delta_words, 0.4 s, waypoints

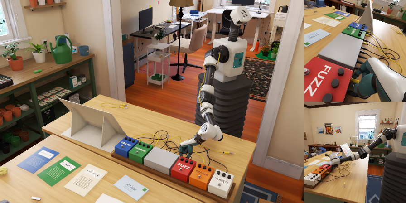R 183 1004 1151, -15 93 -35, -84 7 54, 1, tips 10 36 124, 16 58 126, 7 45 63, -10 43 56, -22 42 51. Base. Camera 1051, 0 48 88, 100 0 0

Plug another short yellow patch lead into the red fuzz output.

R down 1 away 3 tipaway 0 close 1t507508498i501490497m500500500r501499500l501500500 B500500500
